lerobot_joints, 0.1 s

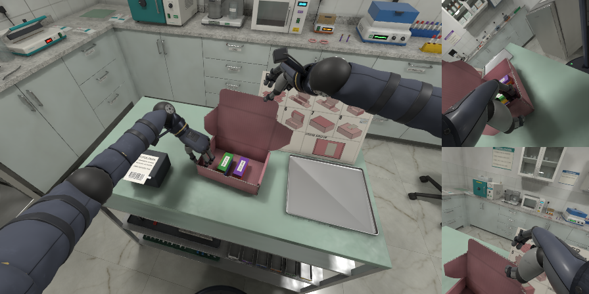R joints 88 49 -86 106 43 -54 91, 649 -141 1178, 32 40 -86, 94 -21 25, 44, tips 15 18 124, 23 76 125, 7 76 125, -10 41 66, -22 39 60. L joints 55 14 -48 48 87 -89 -92, 573 76 919, -4 -10 -99, 39 92 -11, 30, tips 15 -24 124, 24 -69 125, 6 -69 125, -10 -40 66, -21 -39 59. Torso joints 806. Base. Head 0 49. Camera 130 1 1515, 66 0 -75, 0 -100 0
{"right_j1.pos": 87.6, "right_j2.pos": 49.1, "right_j3.pos": -85.8, "right_j4.pos": 106.5, "right_j5.pos": 42.9, "right_j6.pos": -54.3, "right_j7.pos": 90.7, "right_grip.pos": 45, "right_thumb_x.pos": 14.9, "right_thumb_y.pos": 17.5, "right_thumb_z.pos": 124.1, "right_index_x.pos": 23.2, "right_index_y.pos": 75.9, "right_index_z.pos": 125.2, "right_middle_x.pos": 6.9, "right_middle_y.pos": 76.3, "right_middle_z.pos": 125.0, "right_ring_x.pos": -9.8, "right_ring_y.pos": 40.8, "right_ring_z.pos": 65.6, "right_little_x.pos": -21.5, "right_little_y.pos": 39.1, "right_little_z.pos": 59.9, "left_j1.pos": 54.7, "left_j2.pos": 13.7, "left_j3.pos": -47.9, "left_j4.pos": 48.2, "left_j5.pos": 87.4, "left_j6.pos": -88.6, "left_j7.pos": -92.1, "left_grip.pos": 31, "left_thumb_x.pos": 15.1, "left_thumb_y.pos": -24.3, "left_thumb_z.pos": 124.3, "left_index_x.pos": 23.7, "left_index_y.pos": -69.0, "left_index_z.pos": 125.2, "left_middle_x.pos": 6.3, "left_middle_y.pos": -69.4, "left_middle_z.pos": 125.3, "left_ring_x.pos": -9.9, "left_ring_y.pos": -40.3, "left_ring_z.pos": 65.8, "left_little_x.pos": -21.0, "left_little_y.pos": -38.5, "left_little_z.pos": 59.5, "t1.pos": 806.2, "forward.pos": 0.0, "left.pos": 0.0, "turn_left.pos": 0.0, "pan.pos": 0.1, "tilt.pos": 48.9}

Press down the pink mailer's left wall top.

{"right_j1.pos": 87.4, "right_j2.pos": 49.2, "right_j3.pos": -85.7, "right_j4.pos": 106.8, "right_j5.pos": 42.1, "right_j6.pos": -54.4, "right_j7.pos": 91.3, "right_grip.pos": 45, "right_thumb_x.pos": 15.0, "right_thumb_y.pos": 17.7, "right_thumb_z.pos": 124.1, "right_index_x.pos": 23.3, "right_index_y.pos": 75.6, "right_index_z.pos": 125.3, "right_middle_x.pos": 6.8, "right_middle_y.pos": 76.0, "right_middle_z.pos": 125.1, "right_ring_x.pos": -9.9, "right_ring_y.pos": 40.8, "right_ring_z.pos": 65.4, "right_little_x.pos": -21.1, "right_little_y.pos": 39.2, "right_little_z.pos": 59.1, "left_j1.pos": 54.7, "left_j2.pos": 13.6, "left_j3.pos": -47.9, "left_j4.pos": 48.1, "left_j5.pos": 87.4, "left_j6.pos": -88.6, "left_j7.pos": -92.1, "left_grip.pos": 32, "left_thumb_x.pos": 14.7, "left_thumb_y.pos": -23.9, "left_thumb_z.pos": 124.8, "left_index_x.pos": 23.7, "left_index_y.pos": -68.9, "left_index_z.pos": 125.2, "left_middle_x.pos": 6.3, "left_middle_y.pos": -69.4, "left_middle_z.pos": 125.4, "left_ring_x.pos": -10.0, "left_ring_y.pos": -40.3, "left_ring_z.pos": 65.6, "left_little_x.pos": -21.1, "left_little_y.pos": -39.0, "left_little_z.pos": 58.8, "t1.pos": 806.1, "forward.pos": 0.0, "left.pos": 0.0, "turn_left.pos": 0.0, "pan.pos": 0.2, "tilt.pos": 48.8}
